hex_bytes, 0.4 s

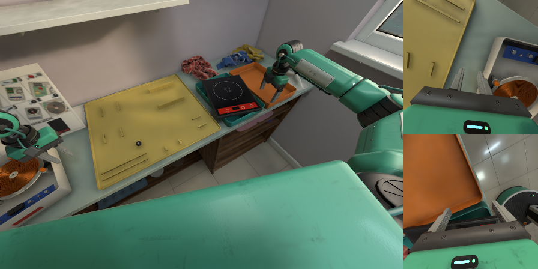R 349 475 575, 0 100 0, 26 0 -96, 100. L -525 469 211, 0 100 0, -70 0 -71, 33. Base. Camera 1360, 0 83 55, 100 0 0

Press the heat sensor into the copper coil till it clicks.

8047FE804800800800174A312BA850800800800B53800800800
